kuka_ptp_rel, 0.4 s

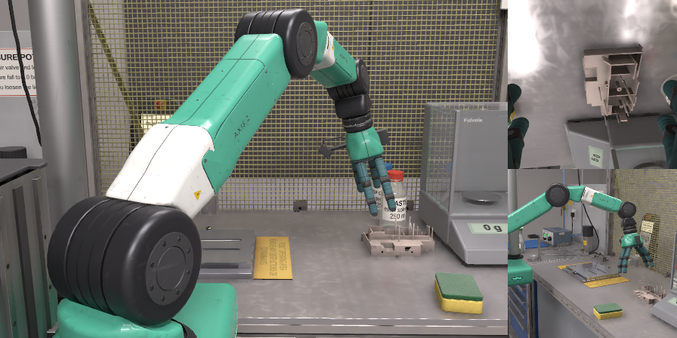R joints -61 50 58 -14 61 -23, 430 557 136, 27 6 -96, 0 100 6, 126, tips 18 -74 147, 18 74 147, -18 74 147, -18 -74 147. Torso joints 830. Camera 207 -488 415, -3 98 -21, 100 3 -1

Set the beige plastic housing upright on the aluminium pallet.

PTP_REL {A1 1.38, A2 9.50, A3 -15.44, A4 -0.11, A5 4.40, A6 -2.45}
